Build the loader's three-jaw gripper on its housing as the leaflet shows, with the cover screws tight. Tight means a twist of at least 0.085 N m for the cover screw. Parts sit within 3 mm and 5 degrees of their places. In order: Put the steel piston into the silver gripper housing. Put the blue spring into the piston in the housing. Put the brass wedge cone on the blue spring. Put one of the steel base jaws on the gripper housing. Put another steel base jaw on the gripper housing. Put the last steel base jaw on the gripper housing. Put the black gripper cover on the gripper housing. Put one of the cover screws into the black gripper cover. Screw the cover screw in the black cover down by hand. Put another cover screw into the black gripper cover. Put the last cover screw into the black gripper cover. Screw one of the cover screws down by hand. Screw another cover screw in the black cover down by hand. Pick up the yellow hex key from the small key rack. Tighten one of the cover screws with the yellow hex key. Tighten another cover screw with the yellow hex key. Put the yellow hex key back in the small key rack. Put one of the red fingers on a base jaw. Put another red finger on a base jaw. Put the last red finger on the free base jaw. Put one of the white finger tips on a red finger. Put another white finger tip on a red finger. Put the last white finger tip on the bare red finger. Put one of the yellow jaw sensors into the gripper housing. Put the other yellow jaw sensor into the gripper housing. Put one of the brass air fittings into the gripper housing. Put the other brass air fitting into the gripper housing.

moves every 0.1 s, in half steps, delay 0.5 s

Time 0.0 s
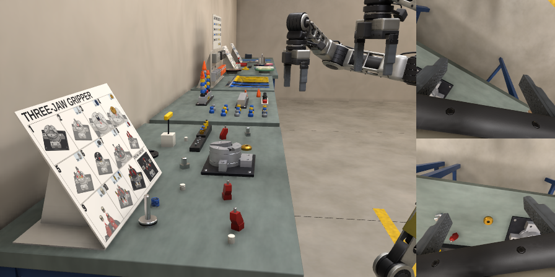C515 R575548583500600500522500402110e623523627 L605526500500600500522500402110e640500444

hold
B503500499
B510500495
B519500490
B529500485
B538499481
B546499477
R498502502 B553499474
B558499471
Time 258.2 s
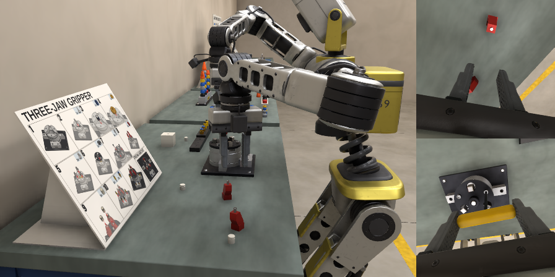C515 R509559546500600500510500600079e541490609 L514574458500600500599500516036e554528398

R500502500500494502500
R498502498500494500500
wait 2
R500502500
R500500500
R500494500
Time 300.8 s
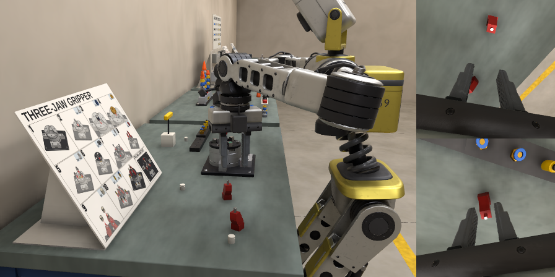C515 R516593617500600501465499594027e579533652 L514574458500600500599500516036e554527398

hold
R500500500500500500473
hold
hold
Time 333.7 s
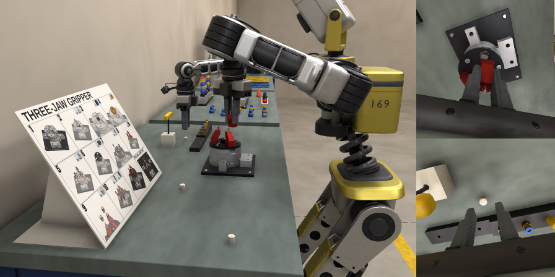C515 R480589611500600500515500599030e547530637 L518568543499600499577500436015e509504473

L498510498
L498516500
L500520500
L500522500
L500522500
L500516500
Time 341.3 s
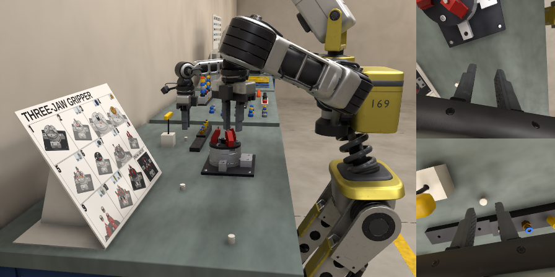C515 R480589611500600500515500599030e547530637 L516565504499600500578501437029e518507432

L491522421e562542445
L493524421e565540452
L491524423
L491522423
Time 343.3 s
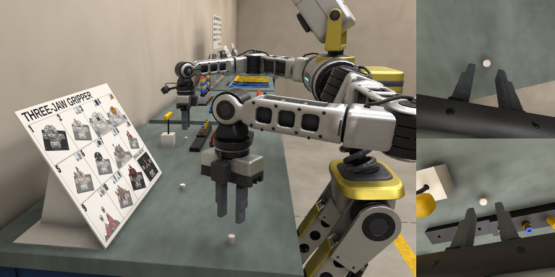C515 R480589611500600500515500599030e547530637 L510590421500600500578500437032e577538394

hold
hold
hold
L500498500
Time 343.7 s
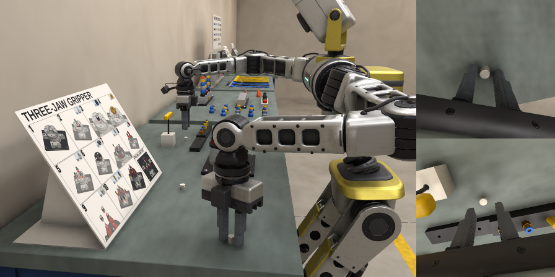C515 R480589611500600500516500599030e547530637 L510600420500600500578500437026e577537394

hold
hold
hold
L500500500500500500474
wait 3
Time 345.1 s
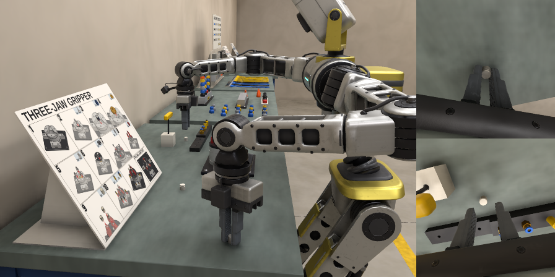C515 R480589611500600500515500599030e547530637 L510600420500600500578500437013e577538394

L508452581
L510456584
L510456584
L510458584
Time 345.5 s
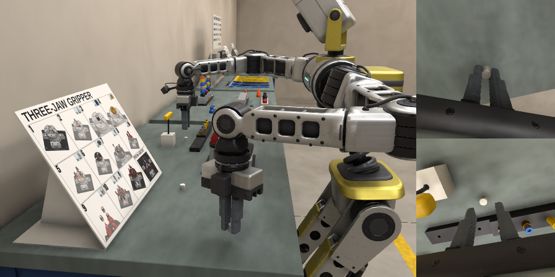C515 R480589611500600500515500599030e547530637 L510593423499600500578501437013e576537394

L508460583
L507460585e430456525
L509462587
L509468589
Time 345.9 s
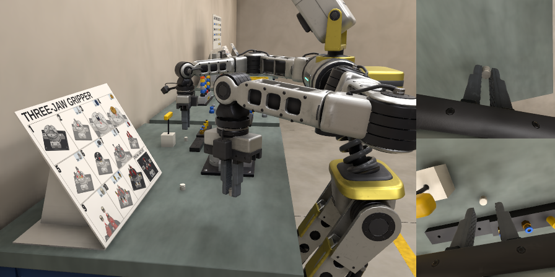C515 R480589611500600500515500599030e547530637 L512580442499600500578500437013e564533395

L510478592
L508484593
L507486595e427452567
L505488595e432452572
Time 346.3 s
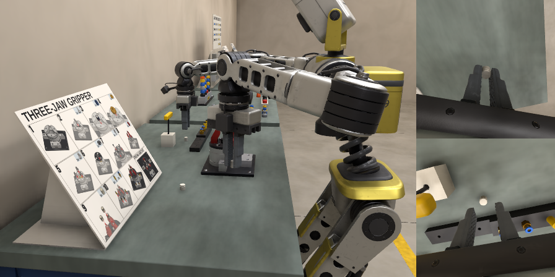C515 R480589611500600500515500599030e547530637 L513572458500600500578500437013e553527398

L506488593e439458578
L506488591e445464583
L506490593e450468586
L505490595e457472591
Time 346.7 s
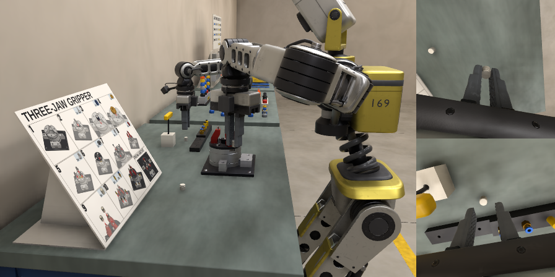C515 R480589611500600500515500599030e547530637 L515567478500600500578500437013e536517409

L507488597e465474595
L507488597e470478596
L503490596e477482595
L499498594
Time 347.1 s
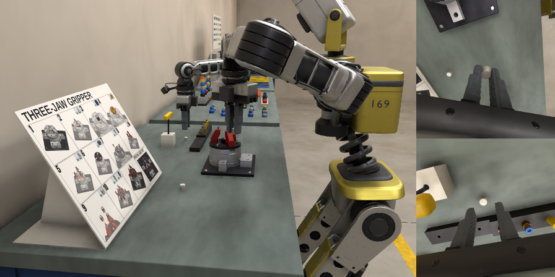C515 R480589611500600500515500599030e547530637 L517564498500600500578500437013e522507426

L494506591
L492510572
L492508549
L495504525
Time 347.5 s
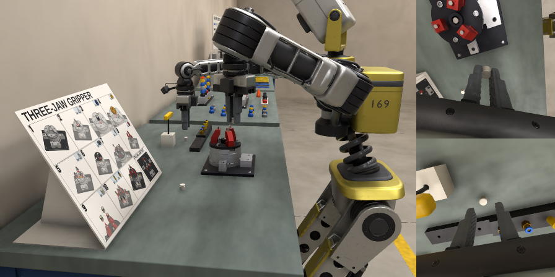C515 R480589611500600500515500599030e547530637 L518561521500600500578500437013e512500452

hold
hold
hold
hold
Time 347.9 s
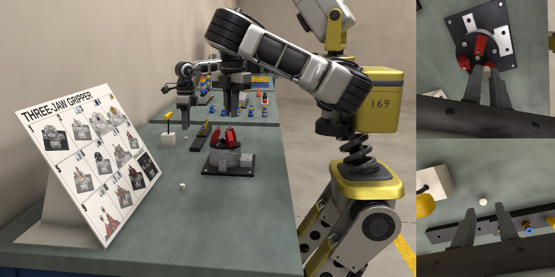C515 R480589611500600500515500599030e547530637 L517562539500600500578500437013e510501468

L500504500
L500508500
L500514500
L502516502
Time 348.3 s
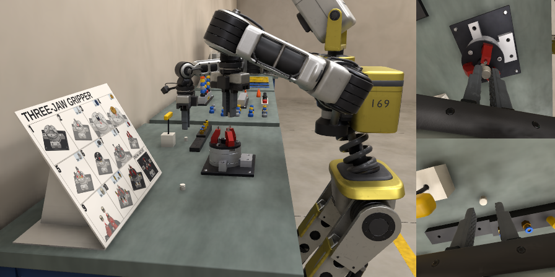C515 R480589611500600500515500599030e547530637 L517563541500600500578501437013e510501469

L502518502
L500518500
L498514500
L500510500
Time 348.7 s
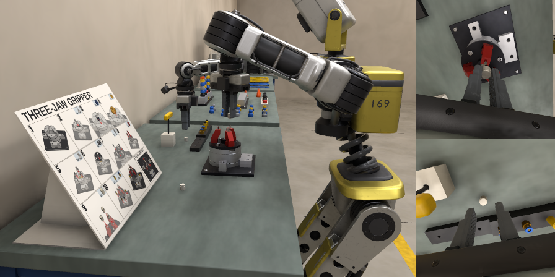C515 R480589611500600500515500599030e547530637 L516564541500600500578500437013e510502469

L500506500
hold
hold
hold
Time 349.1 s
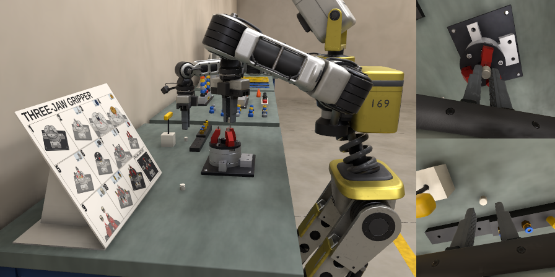C515 R480589611500600500515500599030e547530637 L516568541500600500578500437013e509504470

hold
L500502502
L500504502
L500506500
L500504500
L500504500
L500506500
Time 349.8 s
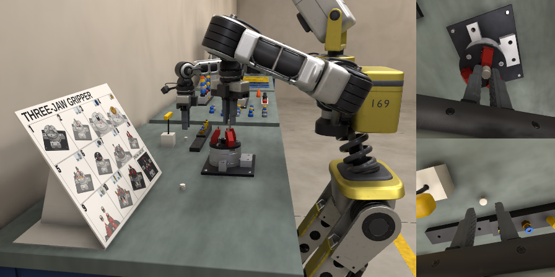C515 R480589611500600500515500599030e547530637 L517569541500600500578500437013e509504470

hold
hold
hold
L500504502
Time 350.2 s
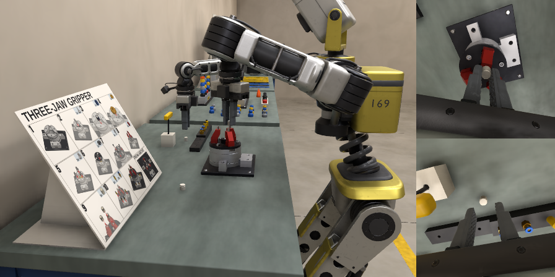C515 R480589611500600500515500599030e547530637 L516569541500600500578500437013e509504470

hold
L500508500
L500510500
L500512500
L500512500
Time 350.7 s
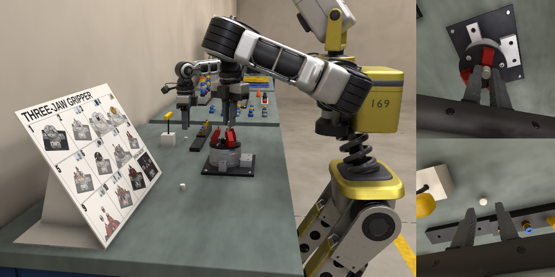C515 R480589611500600500515500599030e547530637 L516570541500600500578501437013e509505470

L500512500
L500512500
L500512500
hold
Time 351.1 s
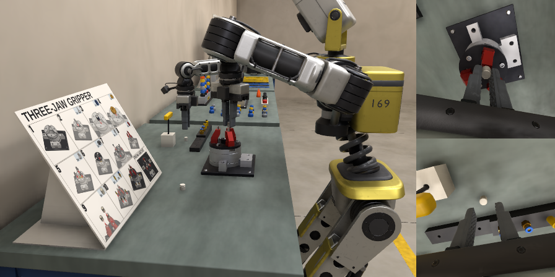C515 R480589611500600500515500599030e547530637 L516571541499600500578501437013e508505470

hold
L500510500
L500508500
L500504500
L500502500
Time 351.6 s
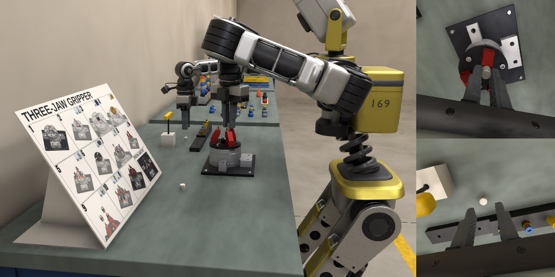C515 R480589611500600500515500599030e547530637 L516571541500600500578501437013e508505470

L500500500
L500498500
hold
L500498500
hold
hold
L500498500
L500496500
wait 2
L500498500
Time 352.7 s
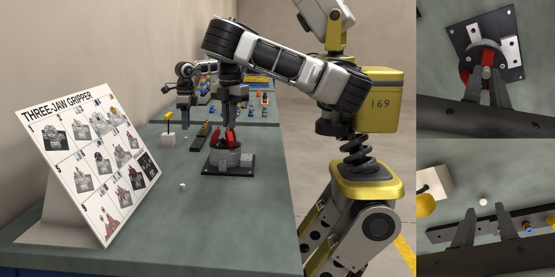C515 R480589611500600500515500599030e547530637 L516571541500600500578500437013e508505470

L502500500500500500514
L502500500500500500513
hold
hold
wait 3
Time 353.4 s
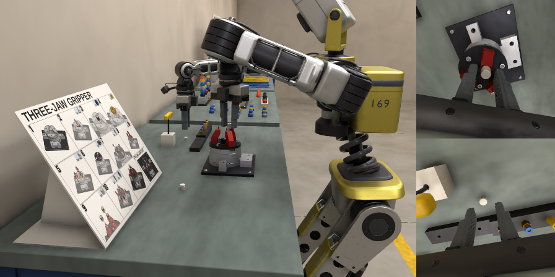C515 R480589611500600500515500599030e547530637 L516571541500600500578500437026e508505470

L500482500e507486497
L499464496e510478492
L488460479
L473468460500500500505
L462484443
L456496434
L455504430
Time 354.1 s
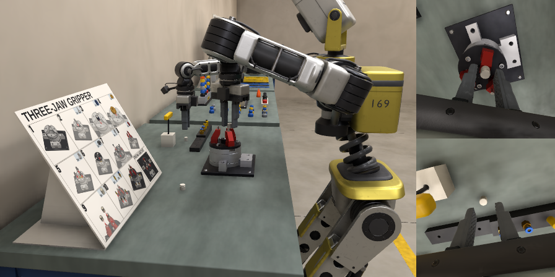C515 R480589611500600500515500599030e547530637 L517570541500600500578500437026e509504470

L455506428
L455508430
L457516432498500500503e513514444
L460530437e512518449
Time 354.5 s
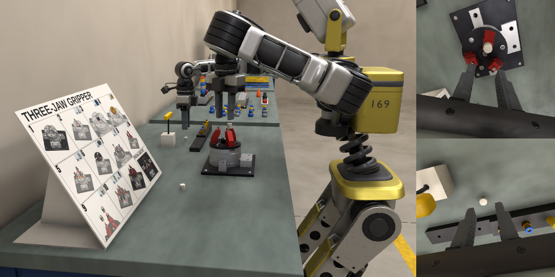C515 R480589611500600500515500599030e547530637 L512563534500600501578501437031e510502461

L463540442500498500496e509524453
L462544443
L462544443
L462546443
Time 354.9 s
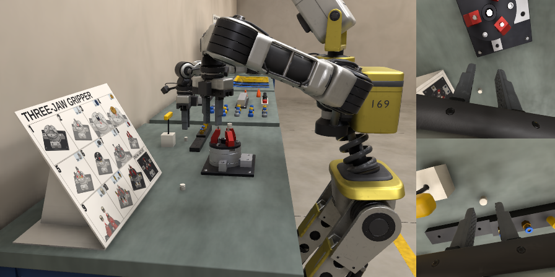C515 R480589611500600500515500599030e547530637 L502564518500600501578501437031e512506446

L462548443
L464550448
L469556453
L480568469
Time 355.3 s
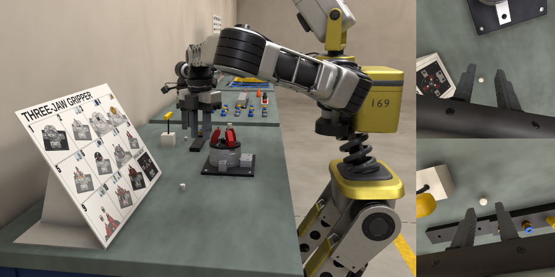C515 R480589611500600500515500599030e547530637 L492573503500600500578500438030e515513434

L491574486500500500503
L497564495
L500546500500500502495e494512507
L500524500
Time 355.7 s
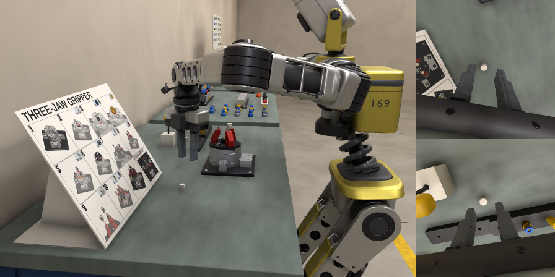C515 R480589611500600500515500599030e547530637 L485582493500600500578500438030e516518428

hold
hold
hold
hold
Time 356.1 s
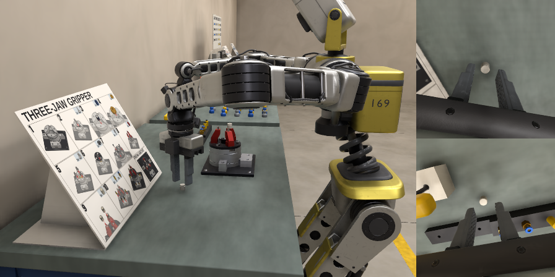C515 R480589611500600500516500599030e547530637 L482598489500600500578500438033e516525427

hold
L500500500500500500472
hold
hold
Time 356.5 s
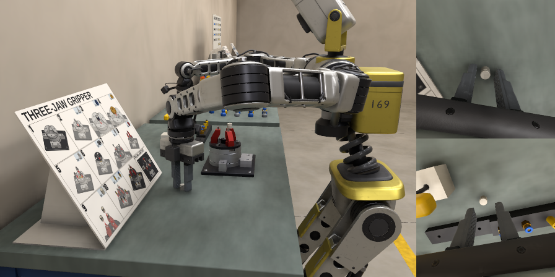C515 R480589611500600500515500599030e547530637 L482600489500600500578500438028e516525428

hold
hold
hold
L500482500
L502460502
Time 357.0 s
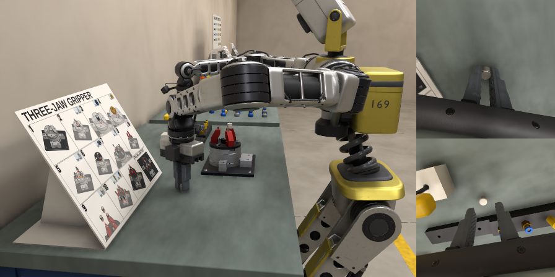C515 R480589611500600500515500599030e547530637 L482600489500600500578500438013e516525428

L508440510
L518432520
L527430530
L531430537
L533432539
L532434541e495460524
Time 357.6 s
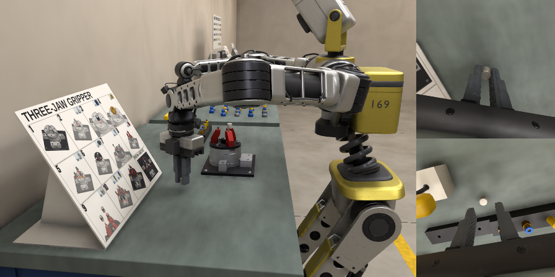C515 R480589611500600500515500599030e547530637 L483593489500600500578501438013e517522427

L536442546
L543450551
L547462559
L548472565
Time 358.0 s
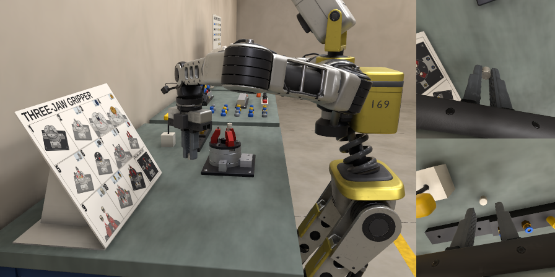C515 R480589611500600500516500599030e547530637 L489579496499600500578501438013e517517429

L548480567
L548482567e490474561
L549486569e493472564
L550490567
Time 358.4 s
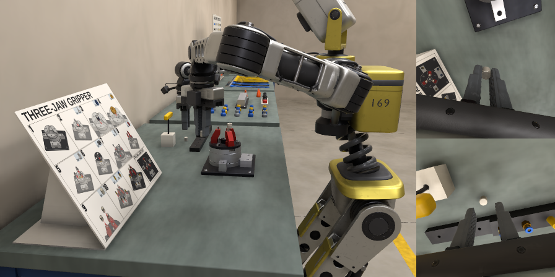C515 R480589611500600500515500599030e547530637 L497567506499600500578500438013e515509435

L540500555
L527506538
L514506521
hold
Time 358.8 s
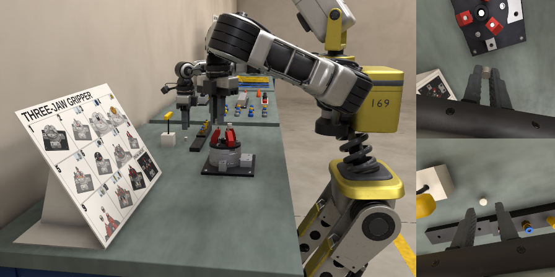C515 R480589611500600500515500599030e547530637 L508562521499600500578500438013e512504447

hold
hold
hold
L498504500
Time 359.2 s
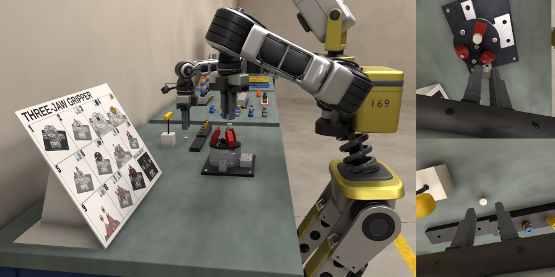C515 R480589611500600500515500599030e547530637 L515563532500600500578500438013e511501460

L498510500
L498514500
L498516500
L498516502
L498516502
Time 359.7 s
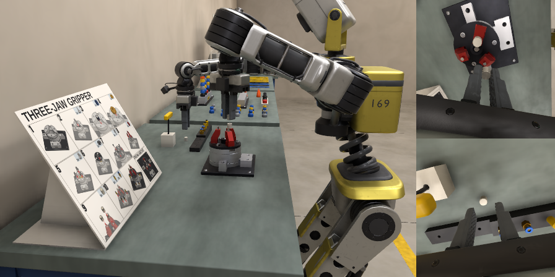C515 R480589611500600500515500599030e547530637 L515563532500600500578500438013e511501460

L500514502
L500510500
L500506500
hold
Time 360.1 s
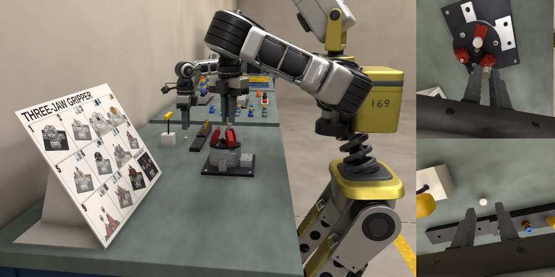C515 R480589611500600500515500599030e547530637 L515566532500600500578500438013e510503460

hold
hold
hold
L500500498
